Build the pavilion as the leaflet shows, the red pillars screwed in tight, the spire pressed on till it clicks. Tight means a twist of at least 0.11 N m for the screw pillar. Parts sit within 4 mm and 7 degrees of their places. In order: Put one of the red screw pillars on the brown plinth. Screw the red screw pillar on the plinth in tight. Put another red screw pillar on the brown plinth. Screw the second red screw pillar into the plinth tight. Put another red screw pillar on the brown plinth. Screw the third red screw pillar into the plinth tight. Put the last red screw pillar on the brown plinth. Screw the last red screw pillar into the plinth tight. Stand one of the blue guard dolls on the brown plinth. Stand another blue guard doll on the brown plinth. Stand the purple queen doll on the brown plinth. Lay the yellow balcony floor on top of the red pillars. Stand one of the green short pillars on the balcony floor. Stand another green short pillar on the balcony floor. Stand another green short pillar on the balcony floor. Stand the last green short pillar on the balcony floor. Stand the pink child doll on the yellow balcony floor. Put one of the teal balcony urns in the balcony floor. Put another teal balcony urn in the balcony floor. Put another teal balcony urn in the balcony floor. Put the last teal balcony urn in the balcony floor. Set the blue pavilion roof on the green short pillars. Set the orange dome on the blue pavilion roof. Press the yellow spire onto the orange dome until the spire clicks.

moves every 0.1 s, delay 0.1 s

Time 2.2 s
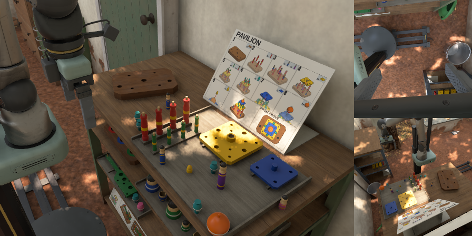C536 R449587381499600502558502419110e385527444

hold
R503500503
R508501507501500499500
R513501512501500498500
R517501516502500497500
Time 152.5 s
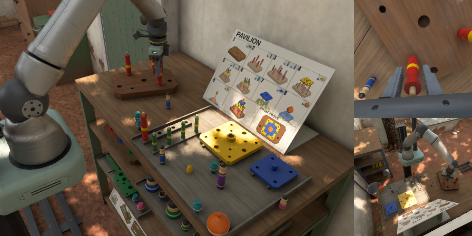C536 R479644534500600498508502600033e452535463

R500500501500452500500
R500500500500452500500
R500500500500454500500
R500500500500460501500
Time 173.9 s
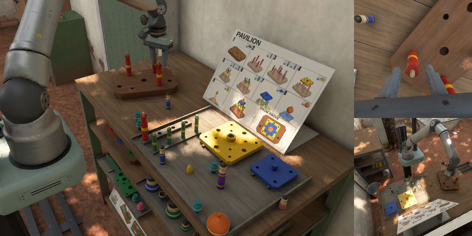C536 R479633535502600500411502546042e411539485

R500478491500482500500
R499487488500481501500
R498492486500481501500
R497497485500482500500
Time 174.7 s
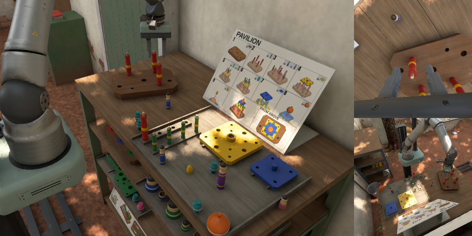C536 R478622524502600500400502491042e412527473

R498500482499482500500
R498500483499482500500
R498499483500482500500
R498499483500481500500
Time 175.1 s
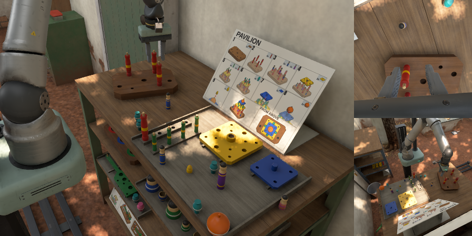C536 R478621516502600500407502463042e413522467

R498499483500481500500
R498499483500482500500
R498499482500482500500
R499500482500482500500
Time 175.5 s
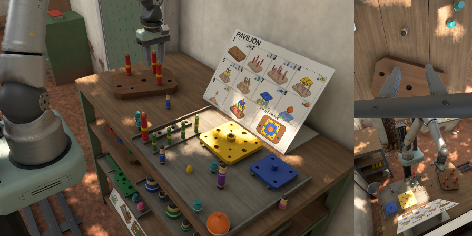C536 R477621508502600501421502439042e414518460

R498501483500481500500
R498501482499481500500
R498500482500482500500
R497501482500482501500
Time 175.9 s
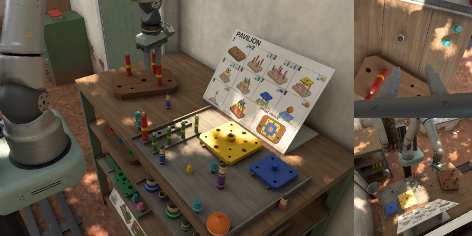C536 R476621500501600501442502419042e416515453

R497501481500482500500
R498501482500482500500
R499500482499481500500
R500500483499481500500
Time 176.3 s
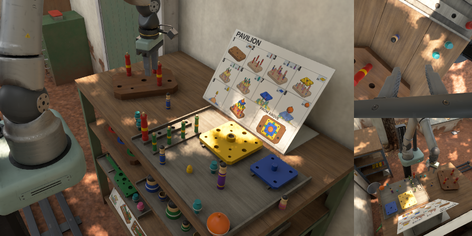C536 R475621492501600502467502406042e416512446

R498500484500482500500
R498500484500482500500
R499501482500482500500
R499501483500481500500
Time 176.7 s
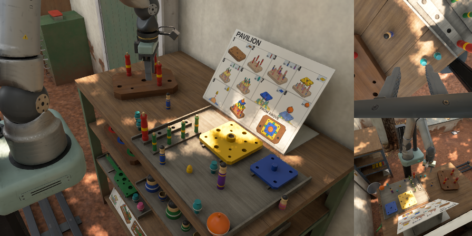C536 R475621485500600502495502400042e417510440

R498501483500481500500
R498500484500482500500
R498499482499482500500
R497499483499482500500
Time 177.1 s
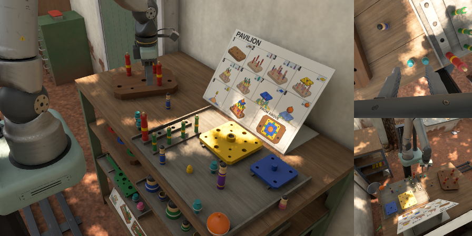C536 R474622477500600502524502403042e417508435

R497499483500482500500
R498500483500481500500
R498501483500481500500
R498501483500482500500
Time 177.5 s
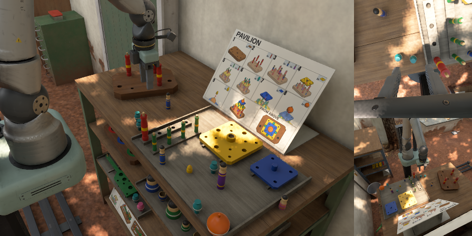C536 R474621469500600502550502413042e415507429

R499500482500482500500
R499501482499482500500
R499501483499482500500
R499501482500481500500
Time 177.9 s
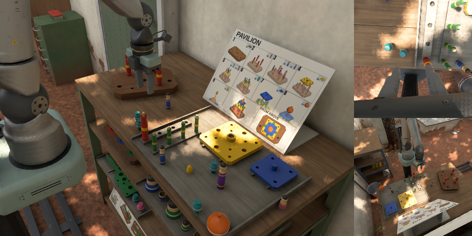C536 R473622462499600501572502431042e414506424

R499500482500481500500
R498502484500482500500
R497506485500482500500
R498513485499482500500
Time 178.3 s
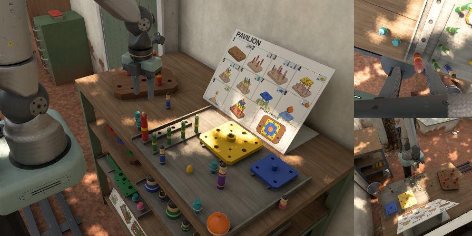C536 R473622454499600501589502454042e413505420

R499522486499483500500
R501533492500487500500
R501540496500492500500e523508536
R500538499500496500500
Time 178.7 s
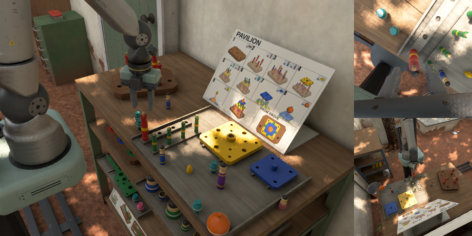C536 R472632449498600501597502477042e417506424

R500531500500497500500
R500523499500498500500
R500517500
R499509500500499500500
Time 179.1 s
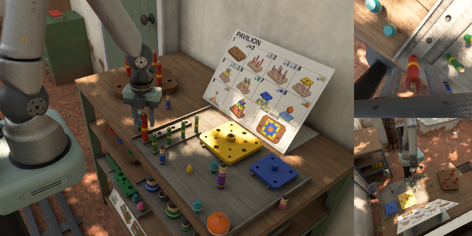C536 R473646448498600500598502482042e426511437

R500503500
hold
hold
R500500500500500500460
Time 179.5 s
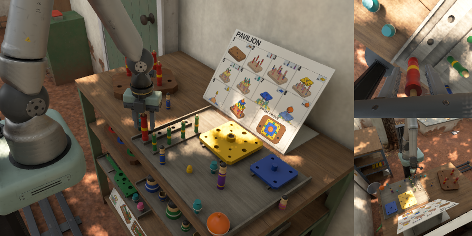C536 R472649448498600500599502483042e429512439

R500500500500500500460
R500500500500500500469
hold
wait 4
R500493500500498500500
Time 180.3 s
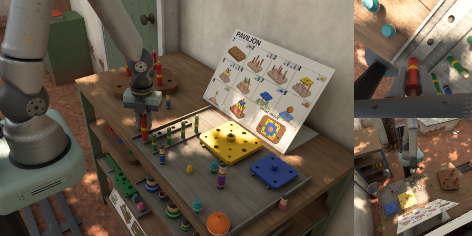C536 R472649448498600500599502483021e429512439

R499486500500495500500
R499479499500493500500
R500473500500490500500
R501465501500487500500
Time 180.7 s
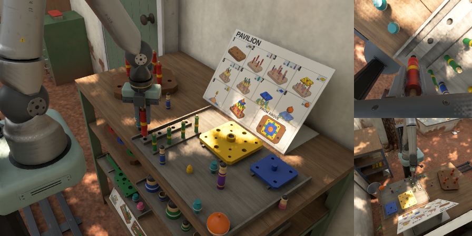C536 R472642448498600500600502492021e424509434

R500461502500485500500
R499465504500484500500
R498472508500482500500
R497480512500482500500
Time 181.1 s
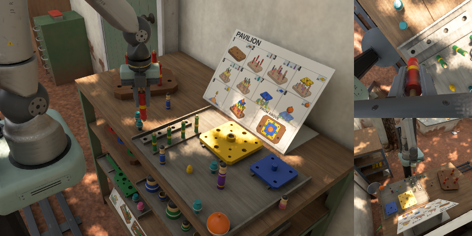C536 R472626450498600500599502515021e414505421

R496487514500482500500
R496494516500482500500
R496497518500482500500
R495499518500483500500
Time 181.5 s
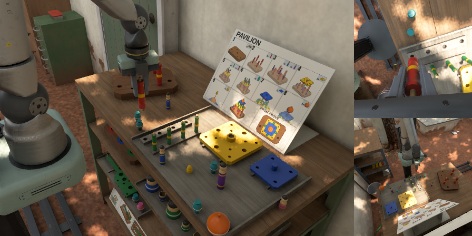C536 R470621456499600499591501542021e411505418

R495499517500483500500
R496499518500482500500
R496499518500482501500
R496500518500482501500
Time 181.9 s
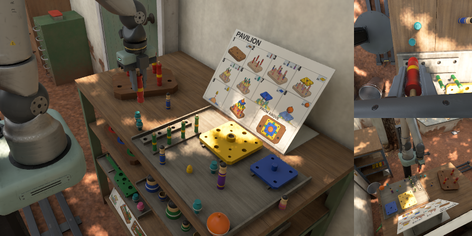C536 R468620464499600499576502565021e412505420

R496500518501483500500
R495500519501483500500
R495500519500482500500
R496499520500482500500
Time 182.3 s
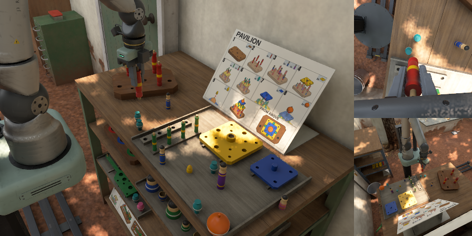C536 R466620472499600499556502583021e413506424

R495499520500482500500
R494500519500483500500
R495501519501483500500
R496501518501482500500
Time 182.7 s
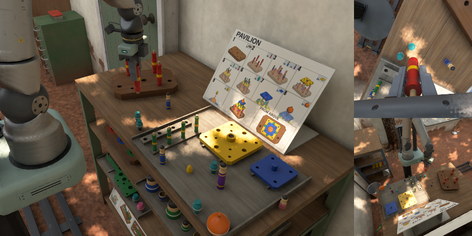C536 R464620481499600498532502595021e414506428

R496500518500482500500
R496499518500482500500
R496500518500482500500
R495500518500483500500
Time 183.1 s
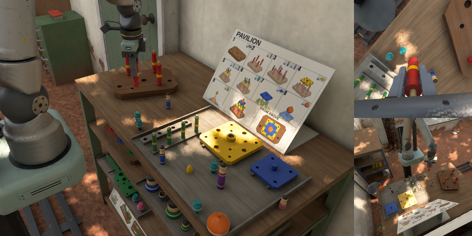C536 R462620489500600498504502600021e415507432

R494499518500483500500
R495499518501482500500
R496500518501482500500e499503511
R497500518500483500500
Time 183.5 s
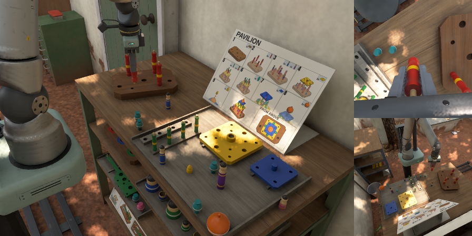C536 R459620497500600499477501597021e416508436

R496500518500483500500
R497500517500482500500
R497499517500482500500
R495499518500482500500
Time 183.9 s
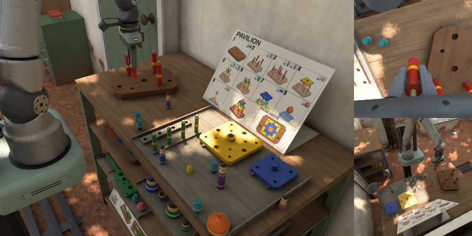C536 R457620504500600498452502588021e416510441

R494499519501483500500
R495500519501483500500
R495501518500482500500
R496500517500482500500
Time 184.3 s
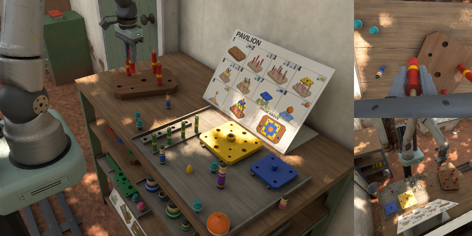C536 R455620513501600499430501571021e418512446

R495499517500482500500
R495499517500483500500e513504504
R494502518500483500500e525506501
R496507517500482500500e533509500
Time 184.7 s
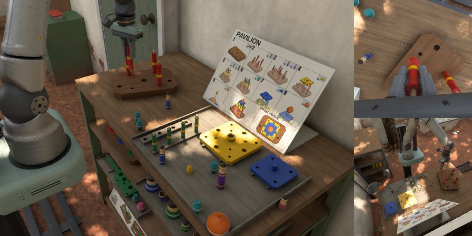C536 R452620520501600499413502550021e421514449

R497512516501483500500e535512502
R498518512501487500500e528512505
R498522506501491500500
R497522502500495500500e515510506
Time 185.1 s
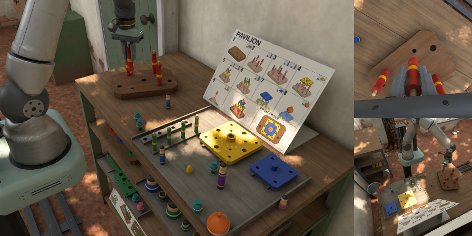C536 R451626526502600499404502529021e434518451

R498517501500497500500
R500509500e510505501
hold
hold
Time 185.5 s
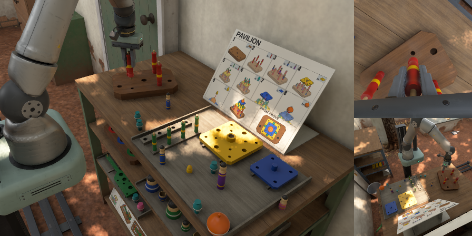C536 R450632527502600500403502525021e440522453

hold
R500504500
R501508500e507504502
R501511500e512506501
